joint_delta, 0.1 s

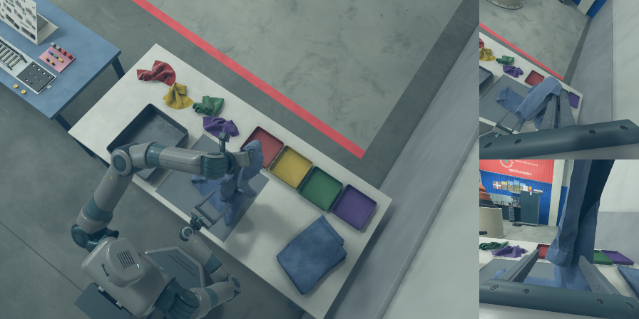R joints 23 19 -74 113 -52 -85 79, 578 -46 1057, 98 -9 -17, -9 -100 0, 102. L joints 137 -3 -86 58 98 -91 103, 641 -125 1728, 64 -12 -76, 45 -74 50, 6. Torso joints 941. Base. Camera 205 -327 2976, 30 16 -94, 59 -80 5

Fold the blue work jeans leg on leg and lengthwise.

R520499514466524527513500 L502501501501499501500498 B500500500
